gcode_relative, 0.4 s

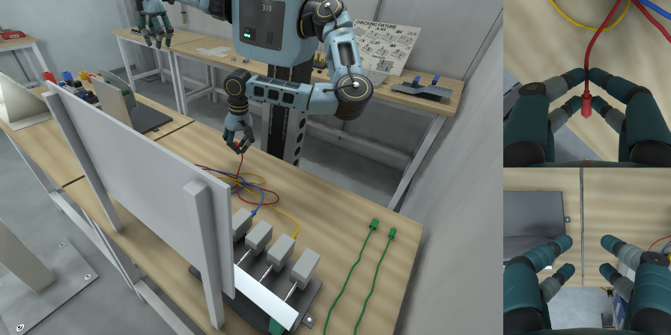R 397 -200 1149, 0 0 -100, -8 100 0, 29, tips 19 -23 131, 19 22 131, -19 23 131, -19 -23 131. L 370 136 873, 0 0 -100, 88 -48 0, 0, tips 19 8 130, 19 -8 130, -19 -12 131, -19 11 131. Base. Camera 872 618 1360, -59 -50 -64, -66 75 2

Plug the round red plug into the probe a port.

T1 G91 G1 X0.0 Y0.0 Z0.0 A0.0 B0.0 C0.0 S29.4
T2 G91 G1 X6.3 Y37.2 Z14.2 A-0.2 B-0.1 C15.2 S0.0
T2 M100 (index) 0.0 -1.0 1.0
T2 M100 (ring) 0.0 1.0 1.0
